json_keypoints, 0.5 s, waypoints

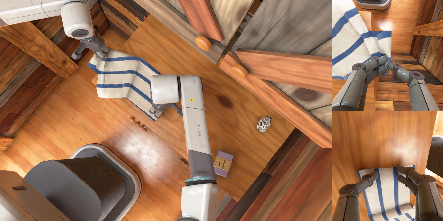R 597 -77 31, -1 -1 -100, -100 0 1, 42, tips 0 -30 146, 12 29 147, -12 29 147. L 598 225 34, 2 -1 -100, -1 100 -1, 0, tips 0 6 143, 12 -7 145, -12 -7 145. Camera 485 -178 997, 10 9 -99, 64 -77 0
{"right": {"points": [597.8, -75.8, 150.7, 628.0, -76.6, 30.5, 566.3, -76.6, 30.9], "thumb": [0.0, -30.1, 145.6], "index": [11.5, 28.8, 146.5], "middle": [-11.5, 28.8, 146.5]}, "left": {"points": [595.2, 226.2, 154.1, 597.4, 235.5, 34.1, 597.6, 215.5, 34.2], "thumb": [0.0, 5.9, 143.0], "index": [11.5, -7.2, 145.2], "middle": [-11.5, -6.9, 144.6]}}

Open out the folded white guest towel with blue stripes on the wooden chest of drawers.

{"right": {"points": [597.8, -67.5, 134.2, 628.1, -67.6, 14.0, 566.1, -67.7, 14.4], "thumb": [0.0, -29.7, 145.3], "index": [11.5, 29.0, 146.2], "middle": [-11.5, 29.0, 146.2]}, "left": {"points": [596.8, 229.4, 143.7, 597.1, 239.0, 23.7, 597.3, 219.0, 23.8], "thumb": [0.0, 3.5, 141.7], "index": [11.5, -4.6, 144.0], "middle": [-11.5, -4.5, 143.7]}}
